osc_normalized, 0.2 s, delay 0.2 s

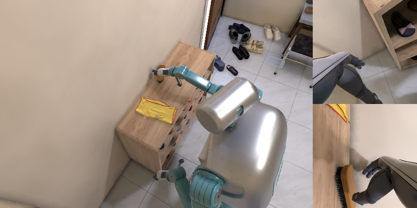R 712 -392 688, 51 -49 -71, 81 55 20, 57, tips 15 11 125, 21 83 126, 4 83 125. L 342 191 543, -19 -7 -98, -92 -33 20, 96, tips 15 12 123, 21 -106 124, 4 -106 125. Camera 170 425 1853, 32 -42 -85, -86 -51 -7

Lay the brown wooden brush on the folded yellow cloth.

[0.011, -0.007, -0.044, -0.007, 0.017, -0.016, -0.19, 0.000, 0.000, 0.000, 0.000, 0.000, 0.000, 0.000, 0.000, 0.000, 0.000, 0.000, 0.000, 0.000, 0.000, 0.000, -1.00, 0.000, 0.000, 0.000, 0.000, 0.000, 0.000, 0.000, 0.000, 0.000]
